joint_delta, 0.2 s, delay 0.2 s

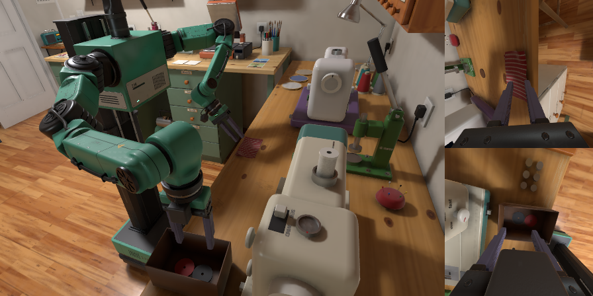R joints 71 55 -52 47 -113 98 -112, 514 -428 898, 0 0 -100, -99 -14 0, 56. L joints 100 42 -127 130 -149 69 19, 410 118 804, 64 0 -76, -76 -1 -64, 24. Torso joints 713. Camera 715 -684 1330, -36 75 -56, 92 39 -7

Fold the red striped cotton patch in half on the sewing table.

R500499500499500500500500 L499531570448662520540506
